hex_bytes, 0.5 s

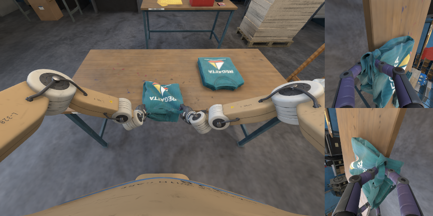R 109 588 405, -20 67 72, 18 74 -64, 1, tips 0 -7 147, 0 10 148. L -105 600 418, 8 70 71, -1 -71 70, 3, tips 0 -6 143, 0 -25 145. Base. Head 0 54. Camera 645, 0 81 59, 100 0 0

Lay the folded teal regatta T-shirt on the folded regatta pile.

7D283B82E8947DE7F8FFF800800800800800800800800800800800800FFF800800800800800800800800800800800
